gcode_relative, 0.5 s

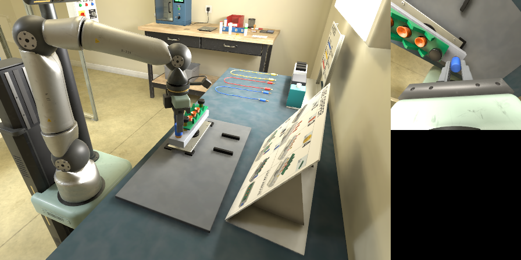R 366 165 116, 0 0 -100, 63 -78 0, 23. Camera 662 -438 529, -31 78 -54, 92 38 2

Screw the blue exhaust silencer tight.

G91 G1 X0.0 Y0.0 Z0.0 A0.0 B0.0 C0.9 S34.4
